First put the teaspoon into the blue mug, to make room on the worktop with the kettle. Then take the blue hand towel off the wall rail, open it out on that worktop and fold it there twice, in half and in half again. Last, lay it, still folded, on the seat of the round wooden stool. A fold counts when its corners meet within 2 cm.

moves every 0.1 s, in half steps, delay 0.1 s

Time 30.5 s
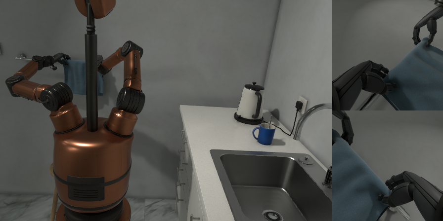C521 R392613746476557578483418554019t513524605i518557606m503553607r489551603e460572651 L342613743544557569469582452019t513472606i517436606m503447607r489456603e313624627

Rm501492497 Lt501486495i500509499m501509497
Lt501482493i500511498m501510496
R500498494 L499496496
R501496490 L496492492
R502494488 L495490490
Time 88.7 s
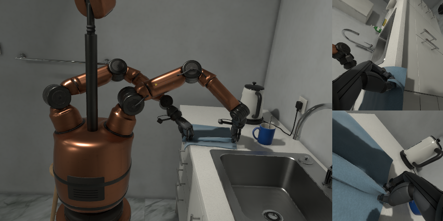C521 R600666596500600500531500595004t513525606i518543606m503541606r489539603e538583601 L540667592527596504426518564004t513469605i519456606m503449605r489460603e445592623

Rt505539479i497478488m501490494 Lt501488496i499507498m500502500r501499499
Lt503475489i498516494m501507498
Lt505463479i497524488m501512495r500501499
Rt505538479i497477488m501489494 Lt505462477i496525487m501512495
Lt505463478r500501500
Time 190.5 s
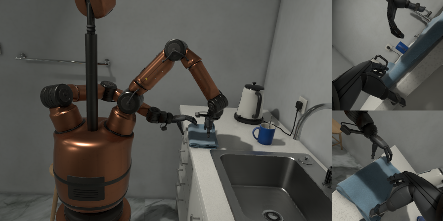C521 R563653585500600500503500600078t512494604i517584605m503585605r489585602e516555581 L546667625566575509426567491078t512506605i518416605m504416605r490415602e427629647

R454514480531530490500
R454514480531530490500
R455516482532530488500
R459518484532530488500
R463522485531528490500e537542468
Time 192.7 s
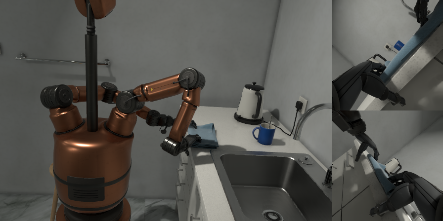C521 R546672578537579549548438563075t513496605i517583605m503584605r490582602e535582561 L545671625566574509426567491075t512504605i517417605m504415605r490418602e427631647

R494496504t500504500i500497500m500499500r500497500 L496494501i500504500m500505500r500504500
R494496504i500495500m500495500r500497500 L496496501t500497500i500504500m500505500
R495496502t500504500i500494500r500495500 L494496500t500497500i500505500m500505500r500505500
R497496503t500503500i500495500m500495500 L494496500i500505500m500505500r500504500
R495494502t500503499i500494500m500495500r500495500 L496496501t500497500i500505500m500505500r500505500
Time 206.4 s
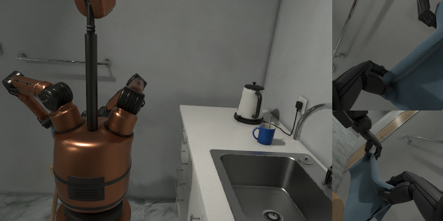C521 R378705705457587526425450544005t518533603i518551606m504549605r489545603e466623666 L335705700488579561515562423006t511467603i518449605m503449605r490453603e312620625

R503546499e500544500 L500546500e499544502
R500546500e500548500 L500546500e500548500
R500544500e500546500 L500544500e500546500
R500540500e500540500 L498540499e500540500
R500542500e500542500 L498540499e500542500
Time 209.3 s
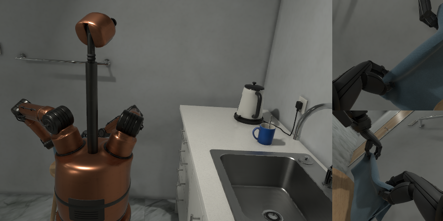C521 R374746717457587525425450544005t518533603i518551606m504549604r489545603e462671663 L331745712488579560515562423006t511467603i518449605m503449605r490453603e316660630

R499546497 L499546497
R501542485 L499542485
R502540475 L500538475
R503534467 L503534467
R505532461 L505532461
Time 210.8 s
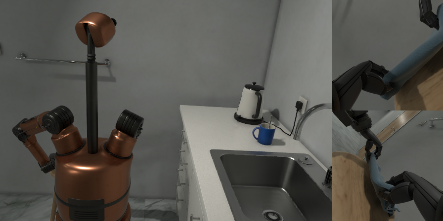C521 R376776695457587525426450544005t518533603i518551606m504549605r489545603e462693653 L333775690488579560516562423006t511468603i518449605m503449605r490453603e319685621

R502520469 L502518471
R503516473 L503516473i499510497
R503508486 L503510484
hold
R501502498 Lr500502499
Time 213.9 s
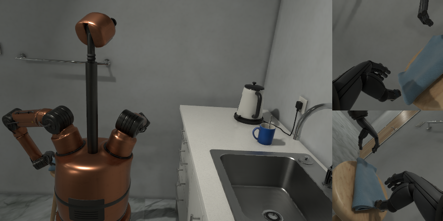C521 R385763687462590523424456548045t512510604i518568605m504569605r489569602e475679660 L333761675494584553506554416046t513490604i518431605m503432605r489431602e310668617

R506454532492506487500 L488446511477526500500
R505454534492506487500 L490446511477526500500
R506456532491506488500 L490450511479526499500
R504472518 L492468506487516500500
R501490504499502497500
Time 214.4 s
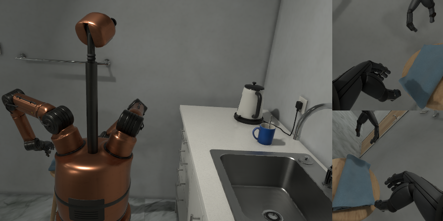C521 R387751695474595518423469555045t512510604i518568605m504569605r489569602e469659665 L330748677505593535485535408046t513490604i518431605m503432605r489431602e310642621

L500500500498500499500
hold
hold
R515510524494520498500
R530522547489538494500
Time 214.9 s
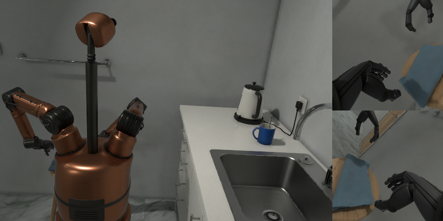C521 R388752697476596517426471561045t512510604i518568605m504569605r489569602e467657666 L330747677506594534484534407046t513490604i518431605m503432605r489431602e310640621

R537528553486546493500
R537528553486546493500
R536528555486546493500e463504498
R536528555486546493500
R533530550487544493500
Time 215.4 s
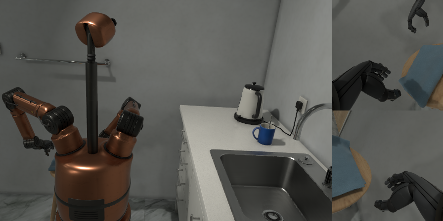C521 R398759711488599512454484588045t512510604i518568605m504569605r489569602e459657665 L330747677506594534484534407046t513490604i518431605m503432605r489431602e310640621

R530534547487544493500 L500498500
R527540543488542492500
R522544541488540492500e440548479
R518548538489538494500
R514548532491536495500
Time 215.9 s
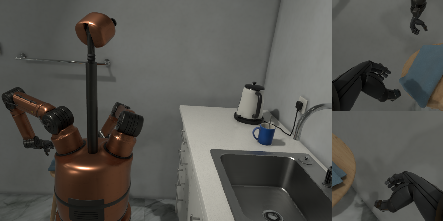C521 R405770723498600503491497600045t512510604i518568605m504569605r489569602e445664662 L330747677506594534484534407046t513490604i518431605m503432605r489431602e310640621

R506530519494522498500
R502510505498508499500
hold
hold
R506504502512490502500
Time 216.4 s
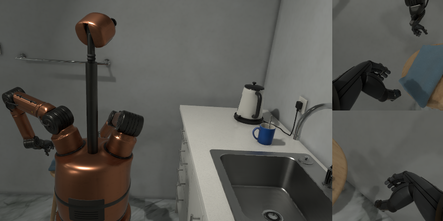C521 R407776726500600500505500600045t512510604i518568605m504569605r489569602e440676657 L330747677506594534484534407046t513490604i518431605m503432605r489431602e310639621

R513510500522480503500
R515514499521476505500
R515514499521476505500
R516514502523476506500
R515514501525474507500
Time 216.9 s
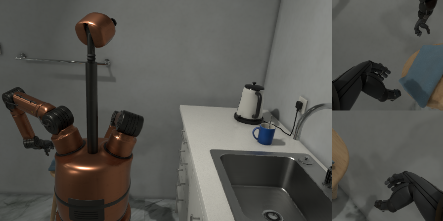C521 R411779728493598520484479597045t512510604i518568605m504569605r489569602e447678658 L330747677506594534484534407046t513490604i518431605m503432605r489431602e310640621

R515516501528472505500
R516516502528472505500
R516516502527472507500
R516514502527472507500
R513510500520480505500
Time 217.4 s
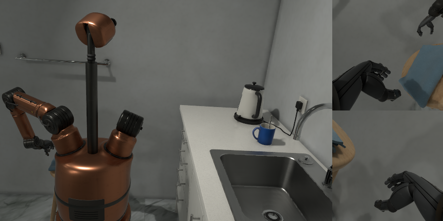C521 R414783729481590538465457583045t512510604i518568605m504569605r489569602e456688655 L330747677506594534484534407046t513490604i518431605m503432605r489431602e310640621

hold
R500500500
hold
Lt500501500m500499500r500499500
L521502514492496499500t500513500i500488500m500487500r500488500
L553508536478492501500t500520499i500481499m500480500r500480500
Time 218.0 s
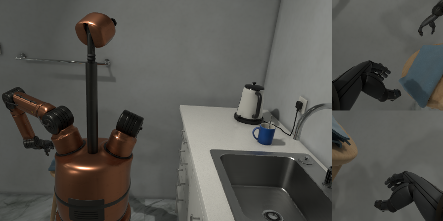C521 R415784729477588543461452578045t512510604i518568605m504569605r489569602e458693652 L330747677505594533485533407047t513490604i518431605m503431605r489430602e311639623

L576512548471490503500i500484499
L580514549469490504500
L576514548468490501500i500497500
L575512552468488501500
L575514552469488504500
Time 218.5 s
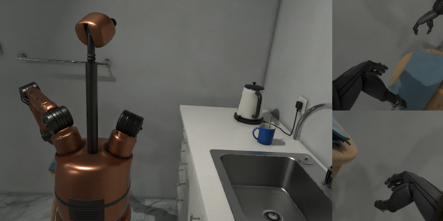C521 R415784729478588543460452578045t512510604i518568605m504569605r489569602e458693652 L350752690503600506494506400081t513510603i518412604m503412605r489411602e332635645

L574516549469488504500
L570518543471488503500
L565522540476490502500
L558528535478492501500
L551532529480492502500
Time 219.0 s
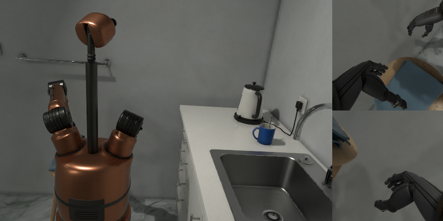C521 R415784729478588543461452578045t512510604i518568605m504569605r489569602e458693652 L367757700502598481503481402081t513510603i518412604m503412605r489411602e358635658

L543536522484494503500
L536538517489496502500
L528538512491496501500
L519536507494498500500
L509524503
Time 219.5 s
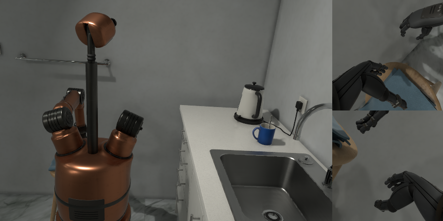C521 R415784729477588543461452578045t512510604i518568605m504569605r489569602e458693652 L379768706503594467508467406081t513510603i518412604m503412605r489411602e380649663

L504510501
hold
hold
L500500500
L499508496
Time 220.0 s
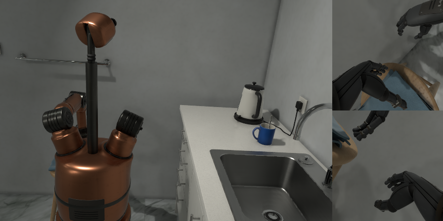C521 R415784729477588543461452578045t512510604i518568605m504569605r489569602e458693652 L380770706503594466508466406081t513510603i518412604m503412605r489411602e381650663

L500518494
L502522494
L501520496
L499516497
L500512500
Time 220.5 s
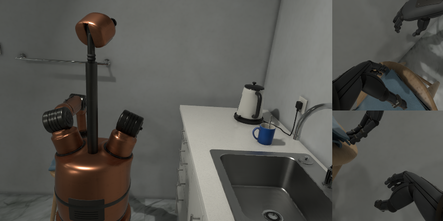C521 R415784729477588543461452578045t512510604i518568605m504569605r489569602e458693652 L380775705503594466508466406081t513510603i518412604m503412605r489411602e381654662

L500512500
L500512500
L501510498
L499508496
L500504494
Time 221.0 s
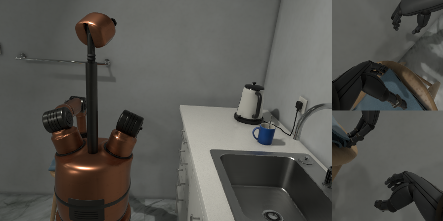C521 R415784729477588543461452578045t512510604i518568605m504569605r489569602e458693652 L380778705503594466508466406081t513510603i518412604m503412605r489411602e381658662

L501502492
hold
hold
hold
L500498506
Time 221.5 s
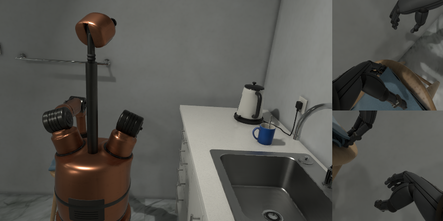C521 R415784729477588543461452578045t512510604i518568605m504569605r489569602e458693652 L380779704503594466508466406081t513510603i518412604m503412605r489411602e380658662

L501496515
L500496519
L500494519
L499488515
L498478512
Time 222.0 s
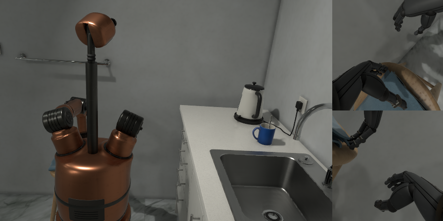C521 R415784729477588543461452578045t512510604i518568605m504569605r489569602e458693652 L380777708503594466508466406081t513510603i518412604m503412605r489411602e382659662

L497468508
L496462505
L496454501
L495450496
L494446494
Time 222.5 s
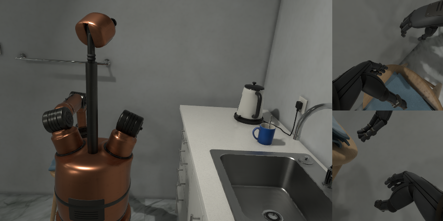C521 R415784729477588543461452578045t512510604i518568605m504569605r489569602e458693652 L379766709503594466508466406081t513510603i518412604m503412605r489411602e381648663

L494448494
L495468496
L499490497
hold
L500498500
hold
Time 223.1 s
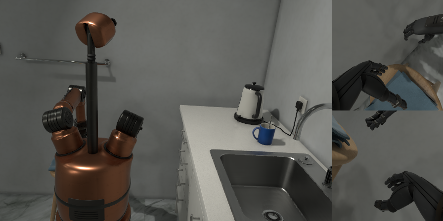C521 R415784729477588543461452578045t512510604i518568605m504569605r489569602e458693652 L378759708503594466508466406081t513510603i518412604m503412605r489411602e380641662

hold
L506526502
L509552505
L509560503
L508552503
L504546499
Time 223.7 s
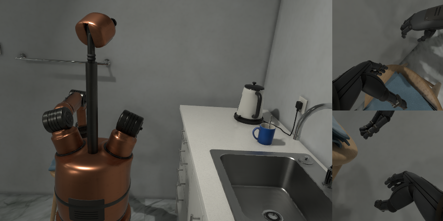C521 R415784729477588542461452578045t512510604i518568605m504569605r489569602e458693652 L380768709503594466508466406081t513510603i518412604m503412605r489411602e382650663

L503540497
L502530494
L501520492
L500512489
L500504489
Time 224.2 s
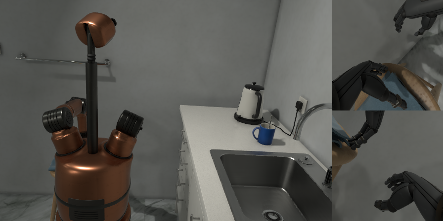C521 R415784729477588543461452578045t512510604i518568605m504569605r489569602e458693652 L381778708503594466508466406081t513510603i518412604m503412605r489411602e382660662

L500498489
L501494492
L500490494
L501488496
L501486496
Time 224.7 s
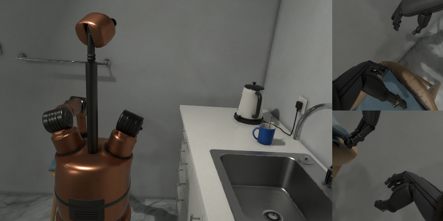C521 R415784729477588543461452578045t512510604i518568605m504569605r489569602e458693652 L381778705503594466508466406081t513510603i518412604m503412605r489411602e381658662

L499486496
L499488496
L500490494
L500492494
L501494492
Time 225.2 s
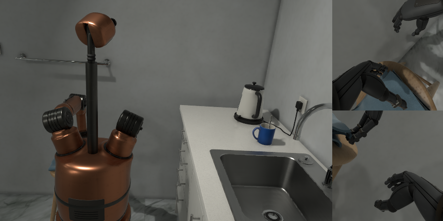C521 R415784729477588543461452578045t512510604i518568605m504569605r489569602e458693652 L381775704503594466508466406081t513510603i518412604m503412605r489411602e381654662

L500498489
L499500491
L499500496
hold
hold
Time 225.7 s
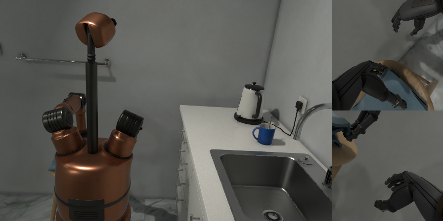C521 R415784729477588543461452578045t512510604i518568605m504569605r489569602e458693652 L381774702503594466508466406081t513510603i518412604m503412605r489411602e380652663

hold
L500502500
L500506500
L500508500
L500508500
L500508500
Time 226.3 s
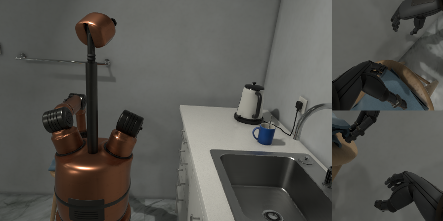C521 R415784729477588543461452578045t512510604i518568605m504569605r489569602e458693652 L381775702503594466508466406081t513510603i518412604m503412605r489411602e380654662

L499506502
L499506502
L499506502
hold
hold
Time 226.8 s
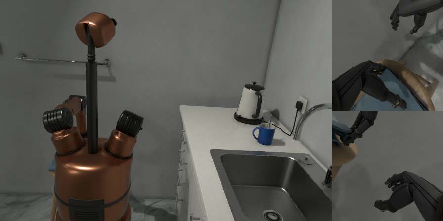C521 R415784729477588543461452578045t512510604i518568605m504569605r489569602e458693652 L381777703503594466508466406081t513510603i518412604m503412605r489411602e380656662

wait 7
L501502503
L501504504
L500504506
L500504506
L500502506
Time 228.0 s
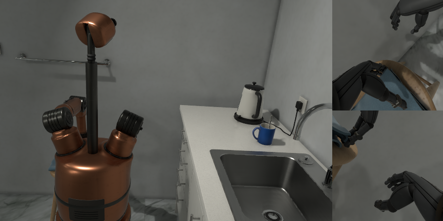C521 R415784729477588543461452578045t512510604i518568605m504569605r489569602e458693652 L381778704503594466508466406081t513510603i518412604m503412605r489411602e381658662

L499500508
L500498511
L500498513
L499496515
L500492517
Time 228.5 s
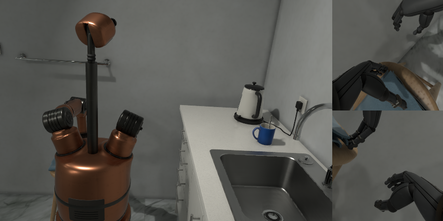C521 R415784729477588543461452578045t512510604i518568605m504569605r489569602e458693652 L380778707503594466508466406081t513510603i518412604m503412605r489411602e382659662

L499482515
L499470510
L496460505
L496456499
L495450496
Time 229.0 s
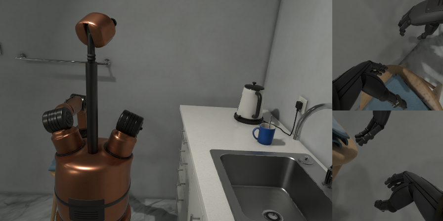C521 R415784729477588543461452578045t512510604i518568605m504569605r489569602e458693652 L380771710503594466508466406081t513510603i518412604m503412605r489411602e382655662

L494450492
L496468494
L499490497
hold
hold
L501512509482498498500
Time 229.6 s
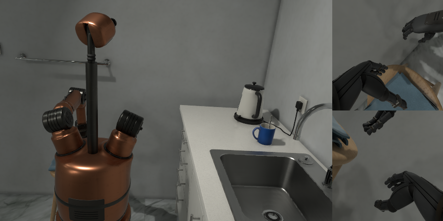C521 R415784729477588543461452578045t512510604i518568605m504569605r489569602e458693652 L379763709503594466508466406081t513510603i518412604m503412605r489411602e381645662

L504524518463498498500e539580497
L508528520461500497500
L510528514469502498500
L504528501481500500500
L504530495492500499500
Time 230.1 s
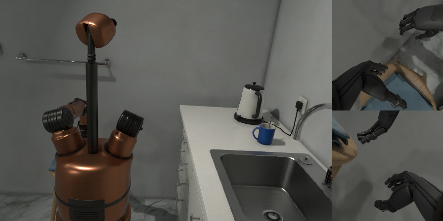C521 R415784729478588543460452578045t512510604i518568605m504569605r489569602e458693653 L380770711505581442508441419081t513510603i518412604m503412605r489411602e384669660

L500526494
L499522491
L500514489
L500506487
L501500490
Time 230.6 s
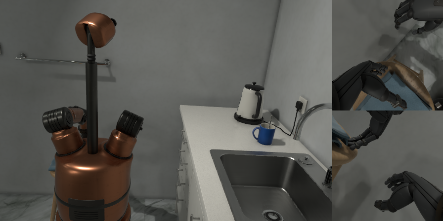C521 R415784729477588543461452578045t512510604i518568605m504569605r489569602e458693653 L380775709505580440507440421081t513510603i518412604m503412605r489411602e383674659

L501498490
L500498489
L500496489
L501494492
L501492492
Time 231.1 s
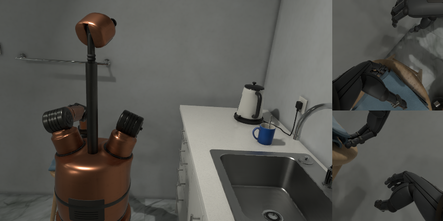C521 R415784729477588543461452578045t512510604i518568605m504569605r489569602e458693653 L380775706505580440507440420081t513510603i518412604m503412605r489411602e385669660

L500492494
L500492494
L501492492
L500492494
L500492494
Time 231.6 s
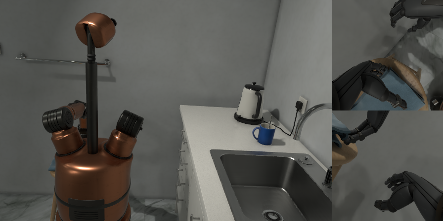C521 R415784729477588543461452578045t512510604i518568605m504569605r489569602e458693653 L381773704505580440507440420081t513510603i518412604m503412605r489411602e385664661

L500494494
hold
hold
L498498499
hold
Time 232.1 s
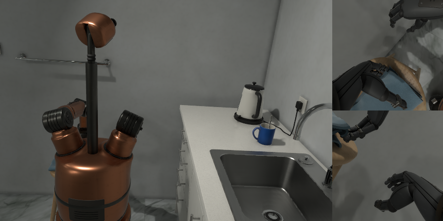C521 R415784729477588543461452578045t512510604i518568605m504569605r489569602e458693653 L381772703505580440507440421081t513510603i518412604m503412605r489411602e386662661

hold
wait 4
L500500500494500500500
L501498503487500500500
L499498502484500498500
L500498500484500498500
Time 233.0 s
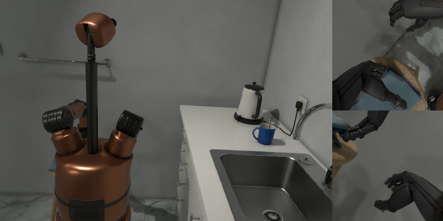C521 R415784729477588543461452578045t512510604i518568605m504569605r489569602e458693653 L381772703506576435507435424081t513510603i518412604m503412605r489411602e384667660

hold
hold
hold
hold
hold
L501502503508500501500
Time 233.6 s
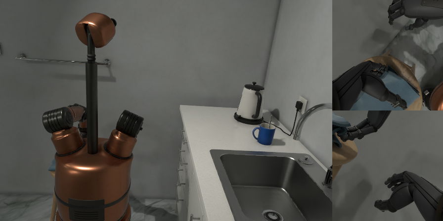C521 R415784729477588543461452578045t512510604i518568605m504569605r489569602e458693653 L380772703506572431507431428081t513510603i518412604m503412605r489411602e384671660

L501506503515500501500
L501506503515500501500
L499506504513500500500
L500506506508500501500
L500506506
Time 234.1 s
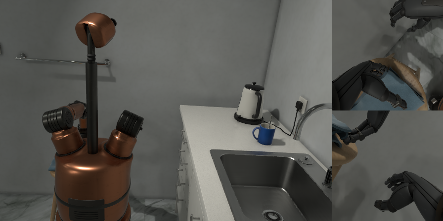C521 R415784729477588543461452578045t512510604i518568605m504569605r489569602e458693653 L381773704506579439507439421081t513510603i518412604m503412605r489411602e385666661

L499506508504500501500
L499508508504500499500
L499506508511500500500
L500506506515500501500
L499504508514500503500
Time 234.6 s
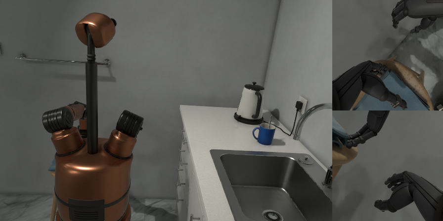C521 R415784729477588543461452578045t512510604i518568605m504569605r489569602e458693653 L380775707505583445507444417081t513510603i518412604m503412605r489411602e385667661

L500500511512500502500
L499490515511500500500
L498482512511500500500
L496470505518500502500
L497458497525500502500
